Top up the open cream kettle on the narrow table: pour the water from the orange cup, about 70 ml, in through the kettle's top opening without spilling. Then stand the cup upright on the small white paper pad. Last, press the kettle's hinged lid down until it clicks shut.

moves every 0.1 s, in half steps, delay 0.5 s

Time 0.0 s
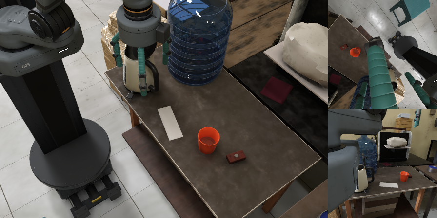C553 R484659402500600500417500444128e436582435

hold
R504506501
R511518503500502500500
R525536507501504497500
R539556510501506496497
R551574515501508496500
R558584517503508495496
R562590518502508493500
R563594520502510493500
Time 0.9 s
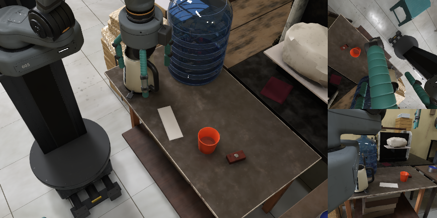C553 R487663402501600501416501446128e438583434

R561592520501510491500
R561590520501510491497
R561590518501510491500
R562590518501510491500
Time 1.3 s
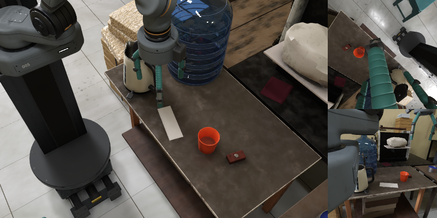C553 R497678405503600502413503450124e445586433

R561592518501510491500
R561592518501510491496
R560592516501510491500
R560592516501510489497
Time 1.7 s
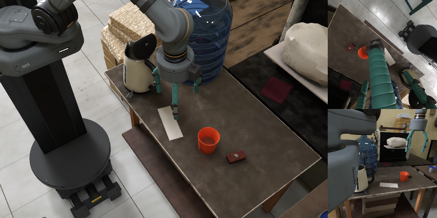C553 R510698410507600503410507457121e458595431

R558592517501512489500
R556596516501512491500
R550594511501512491500
R544588507501510491500
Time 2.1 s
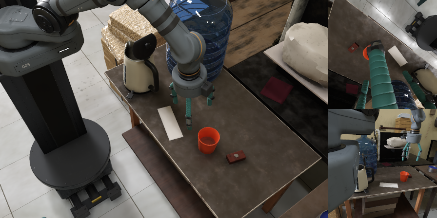C553 R525721414511599505407512465117e473612430

R533568506501506491500
R520544504500502494503
R511522501499502496503
R504508501499500498496
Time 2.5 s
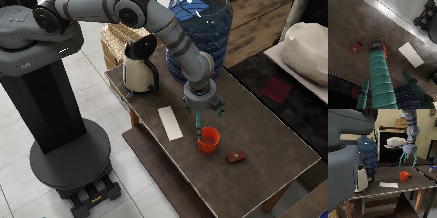C553 R536742417516599505405517474115e482631430

hold
hold
hold
hold
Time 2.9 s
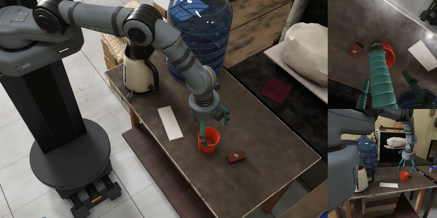C553 R541752418519598505405520477118e484641430

R501508496
R501520491
R503536489
R503550489500500500493
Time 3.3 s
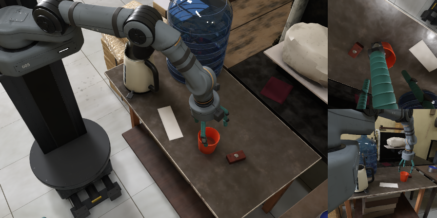C553 R541753418520598505405520476112e484642430

R506558492
R510556499499500498491
R511540503
R506524500
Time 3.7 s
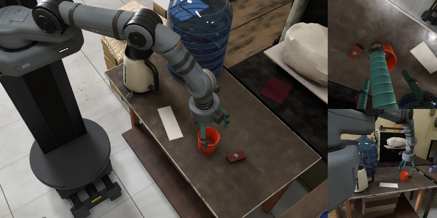C553 R541756417520598505405520476112e484644430

R504512501
hold
hold
R500500500500500500468
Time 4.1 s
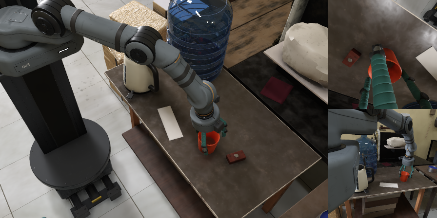C553 R542767416519598505405520476102e484657428

hold
hold
hold
hold
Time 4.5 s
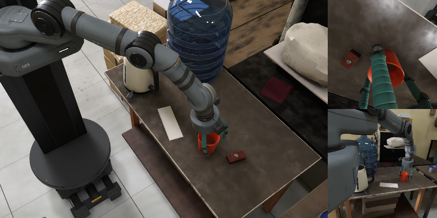C553 R543770416520598504405521476102e484662429

hold
hold
hold
hold
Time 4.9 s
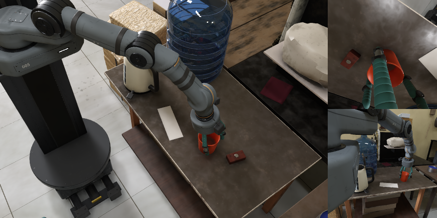C553 R543770416520598505405521476084e484662429

hold
R501490497
R499476498
R495450504
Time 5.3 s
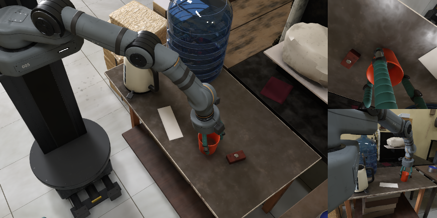C553 R543769416520598505405520476080e484662429

R486430509500498500500
R473414515501494502500
R460408519503490501500
R443412527508488498500e472388505
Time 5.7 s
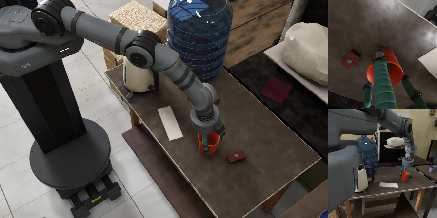C553 R543768416520598505405521476080e484661428

R429420535513488494500
R421432540515486493500
R414442540515486493500
R412450539514488491500
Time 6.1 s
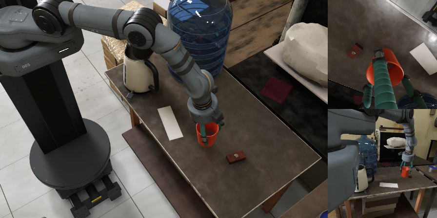C553 R538750418521598505406522472079e483636430

R410454542514486491500
R407460545514486491500
R405464545514488491500
R405466545513488489500
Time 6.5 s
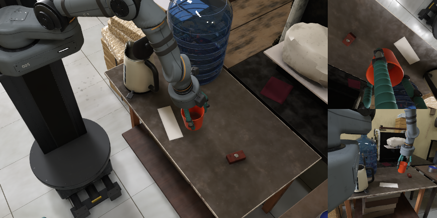C553 R521735426527595516411531466079e473615430

R405468545513488489500
R405470545511488490500e435478494
R407472545511488490500
R419476541510490493500e441488494
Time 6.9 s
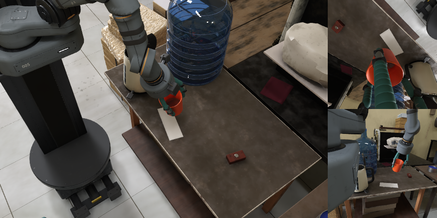C553 R504726434532591525416540462079e463606430

R431480535508492493500e446492501
R453486524507494496500e460496500
R471492514506496498500
R487496506
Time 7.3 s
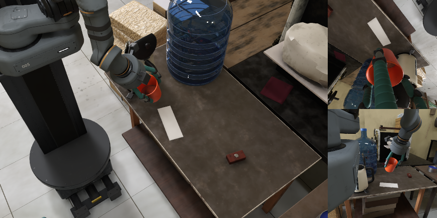C553 R483719443537586535424550459079e448599430

hold
hold
B499500500
B491500500
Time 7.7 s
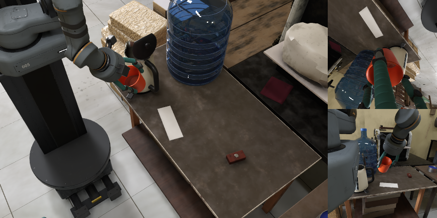C553 R470715450540582541428556458079e436597430

B477500500
R497498503 B461500500
B450500500
B445500500
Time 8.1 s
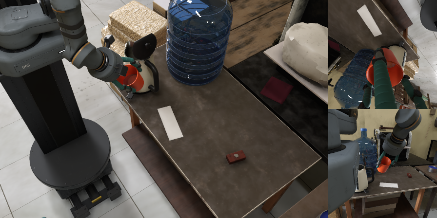C553 R469715450539582542428556458079e435597429

B448499500
B457499500
B470501499
B486501499
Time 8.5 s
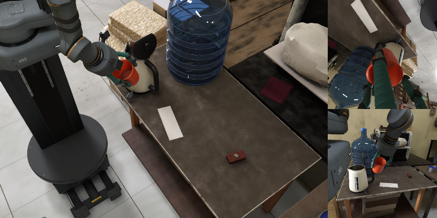C553 R462715459539582543428556459079e430597436

hold
hold
hold
hold
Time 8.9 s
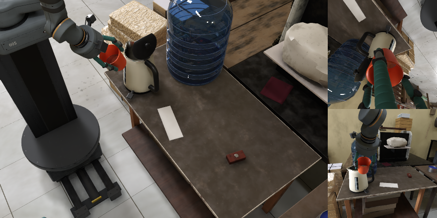C553 R450715477540582542429556458079e417597455

hold
hold
hold
R499498511502500499500
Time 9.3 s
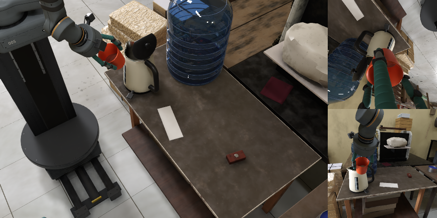C553 R449715478540582542428556459079e415597458

R500494527503500497500
R506490551507500496500
R512488570510500493500
R519488584512500492500
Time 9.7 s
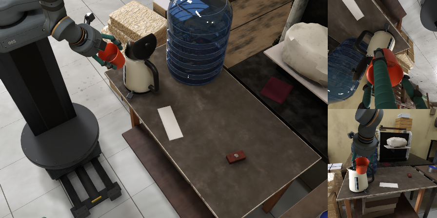C553 R449715478540582542428556459079e416597458

R526486594513500489500
R535486596513500489500
R545490588513500489500
R557496580515500489500
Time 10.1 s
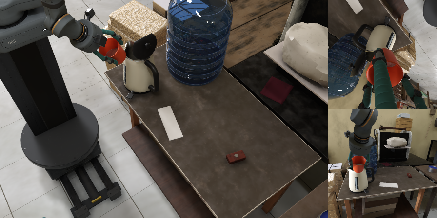C553 R450714486542579545430559461079e416597460

R569502570517500488500
R578510546518500486500
R579516523522500482500
R552514504524500482500
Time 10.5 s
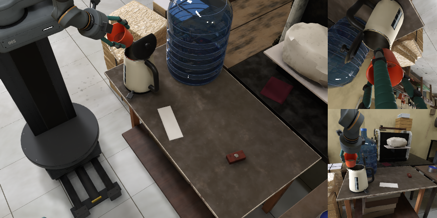C553 R457711507547571552434568467079e419599469

R519508494525502481500
R499504490527504479500
R493502492527502479500
R496500493525500481500
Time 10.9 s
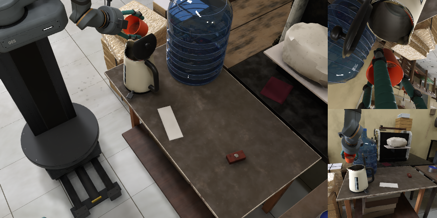C553 R472713520552559561441577476079e430608476

R498498494526500483500
R496496493525500481500
R493494492525500481500
R495494491525500481500
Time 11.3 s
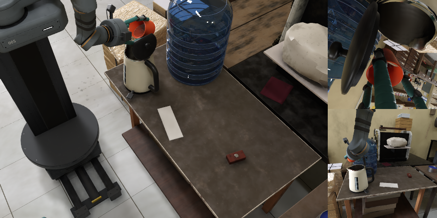C553 R476714519560538570453588492079e435625465

R495492491525500481500
R493492492525500481500
R493490492525502481500
R493490492525502481500
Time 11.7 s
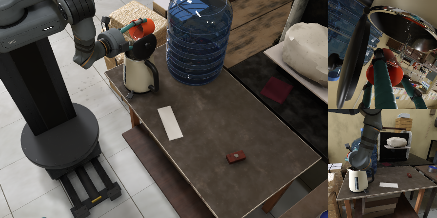C553 R475714518564515576466594510079e434643455

R493492490525500481500
R493494490526500483500
R493494490522502484500
R494496494515502489500
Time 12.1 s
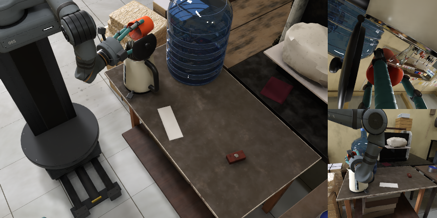C553 R474712516564491576479594528078e433659450

R497498497510500493500
hold
hold
hold
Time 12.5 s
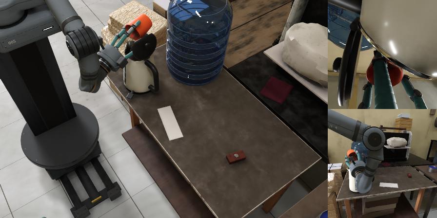C553 R472710514561468573492588546078e433674451

R500500500
hold
hold
hold
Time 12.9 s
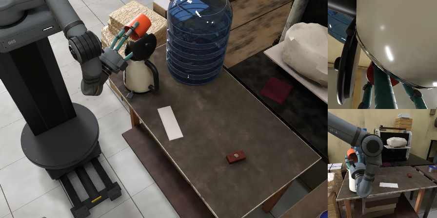C553 R471710513560461570496586551078e434681453

hold
hold
hold
hold
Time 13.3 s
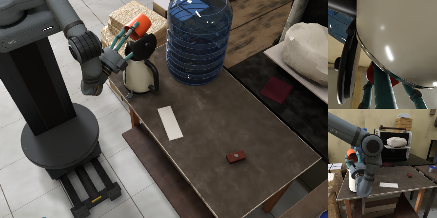C553 R471710513560461570496586551078e434681453

hold
hold
hold
R501500502497500503500
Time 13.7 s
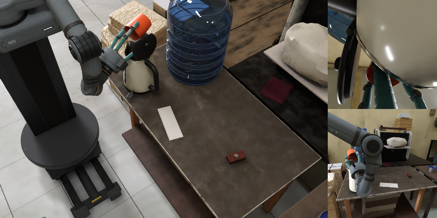C553 R471710513560461570496586551078e434681453

R503502503492500507500
R504504507483500512500
R507506510476500516500
R508508512471500522500
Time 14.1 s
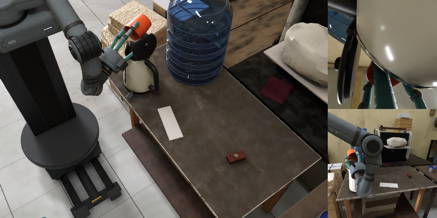C553 R471710513560461570496586551078e434681453

R508510512469498522500
R508510512469498522500
R502510508469498522500
R480504496471500522500
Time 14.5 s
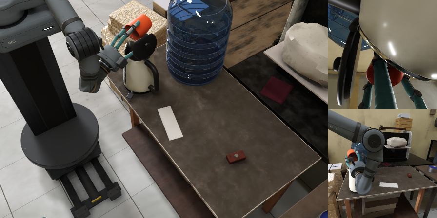C553 R473711514563474573489590541078e433672450

R453498479475500519500
R430494458476498516500
R416492441476496516500e405416461
R414494429474496517500
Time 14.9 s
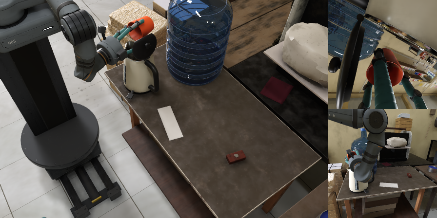C553 R474713517565499576475594522078e434658449

R420498423472494517500
R438508413469492516500
R460518408467490515500
R489528407467490515500
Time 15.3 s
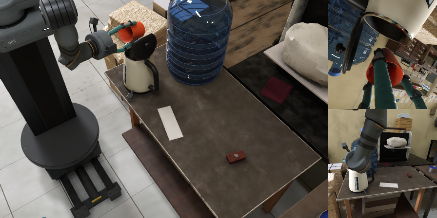C553 R463713510564524573461592504078e424640444

R513536410467490515500
R537544412466488513500
R555548417466488511500
R570548425468488510500
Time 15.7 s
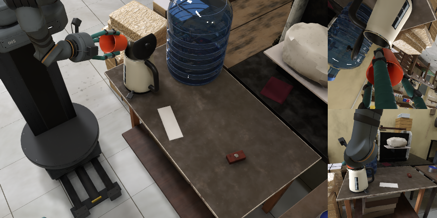C553 R447713493557547567450585483078e406621440

R580548434470490512500
R585550443472490511500
R589550450472490511500
R593550455472490511500
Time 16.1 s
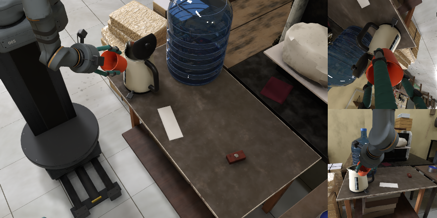C553 R451721473546568557444572459078e412613443

R595550461474490511500
R594554465475492512500e572550529
R593558470475492512500
R589564477473494515500
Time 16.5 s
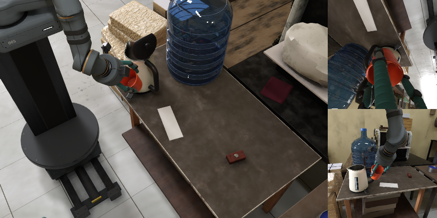C553 R468732460534583545443556440078e428617447

R580568482473496515500
R561572489482496508500
R537568492
R515556495497500497500
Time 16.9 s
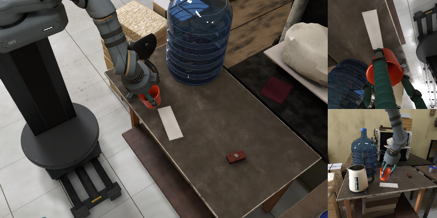C553 R488743451522593531442538428078e445625451

R504544499
R499534503
R500524500
R499516498
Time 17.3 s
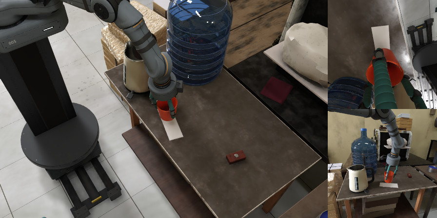C553 R503758448511598518442521421078e459641456

R500512500
R500506500
hold
hold
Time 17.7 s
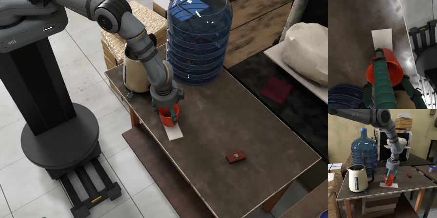C553 R504767448513598517442521421078e461650455

R500504500501500502522
hold
hold
hold
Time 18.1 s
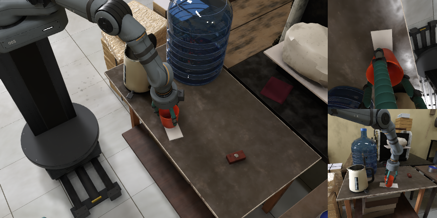C553 R504768448513598517442521421078e461653455

hold
hold
R499494498
R499484496
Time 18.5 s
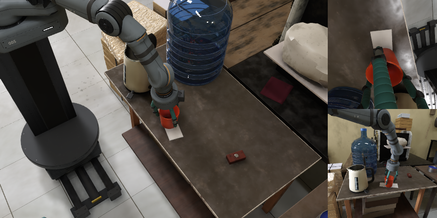C553 R504769448512598517442521421092e461653455

R496466495
R493448492
R489430491500498500488
R486414496498498501500
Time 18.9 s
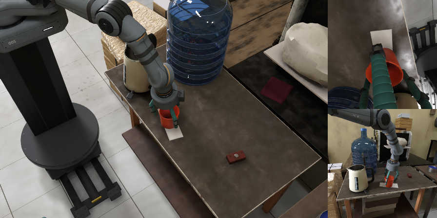C553 R504769448512598517442521421102e461653455

R483408512497496503466
R479412534494492506500
R477422554490490509460
R477428564490490509500
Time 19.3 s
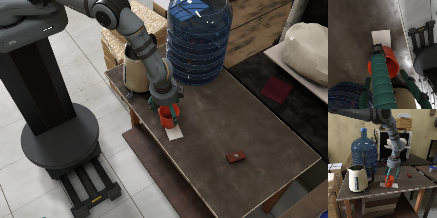C553 R503760446512598517442521421102e460646455

R476432569490490509460
R472436570490490509467e479444578
R471440574492490509460
R470440577492490507466
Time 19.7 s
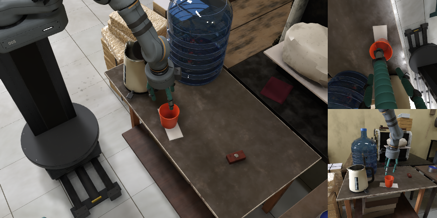C553 R500741450511599513445517418074e457628459

R471448572492492507500
R472462564492494507500
R477476552496496506500
R482490535
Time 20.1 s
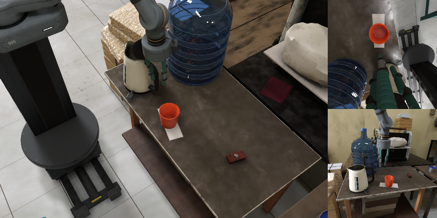C553 R494726465505600506451508413038e452613475

R489498518
R496500506501500502500
hold
hold
